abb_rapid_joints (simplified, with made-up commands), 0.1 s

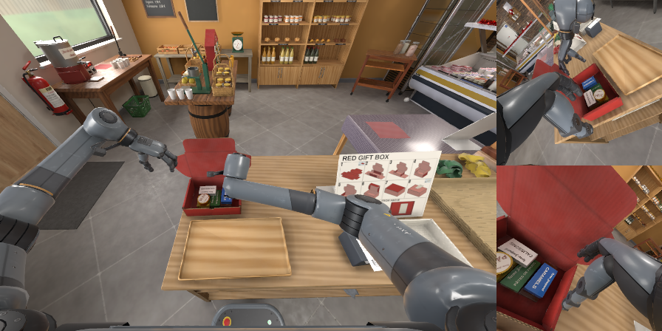R joints 51 23 -69 93 19 -78 78, 589 55 966, 1 1 -100, 100 3 2, 92, tips 16 -8 123, 28 100 125, 6 101 125, -13 40 66. L joints 37 62 -26 64 -76 88 95, 568 333 1058, 0 0 -100, -12 99 0, 63, tips 17 -7 124, 27 -86 125, 6 -87 125, -13 -40 66. Torso joints 766. Base. Head 0 46. Camera 131 0 1522, 70 0 -72, 0 -100 0
T_ROB_R: MoveAbsJ [51.2,23.3,-68.7,92.8,18.7,-77.7,77.8], v10, fine, tool0;
T_ROB_R: g_MoveTo 92.2;
T_ROB_R: Set_thumb [16.3,-8.0,123.3];
T_ROB_R: Set_index [28.5,100.3,125.3];
T_ROB_R: Set_middle [5.6,101.0,124.9];
T_ROB_R: Set_ring [-13.1,40.2,65.9];
T_ROB_L: MoveAbsJ [36.5,61.7,-25.6,64.3,-76.4,87.8,95.3], v10, fine, tool0;
T_ROB_L: g_MoveTo 63.1;
T_ROB_L: Set_thumb [16.6,-6.7,123.6];
T_ROB_L: Set_index [27.1,-86.1,124.7];
T_ROB_L: Set_middle [5.6,-86.6,124.9];
T_ROB_L: Set_ring [-13.1,-40.2,66.5];
Set_torso [765.8];
Set_base [0.0,0.0,0.0];
Set_head [-0.1,45.9];

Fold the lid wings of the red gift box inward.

T_ROB_R: MoveAbsJ [52.3,27.1,-66.8,96.2,22.4,-79.3,75.6], v200, fine, tool0;
T_ROB_R: g_MoveTo 92.3;
T_ROB_R: Set_thumb [16.5,-8.6,123.7];
T_ROB_R: Set_index [28.1,100.1,125.5];
T_ROB_R: Set_middle [5.6,101.2,124.9];
T_ROB_R: Set_ring [-13.2,40.2,66.1];
T_ROB_L: MoveAbsJ [36.5,61.7,-25.6,64.2,-76.4,87.8,95.3], v10, fine, tool0;
T_ROB_L: Set_thumb [16.6,-6.3,123.6];
T_ROB_L: Set_index [27.5,-86.7,124.6];
T_ROB_L: Set_middle [5.6,-86.4,124.9];
T_ROB_L: Set_ring [-13.3,-40.4,66.4];
Set_base [0.1,0.0,0.0];
